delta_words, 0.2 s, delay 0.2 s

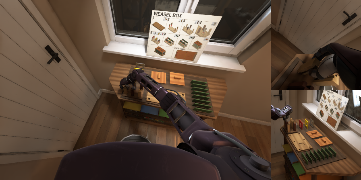R -81 619 394, 0 100 0, -98 0 22, 21, tips 13 21 104, 20 55 105, 5 54 106, -8 34 56, -18 33 50. Base. Head 3 58. Camera 721, 0 85 52, 100 0 0

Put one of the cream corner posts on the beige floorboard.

R right 1 up 41 away 1 cw 1 close 16t500507498i500498499m500495498r500500498l500500498
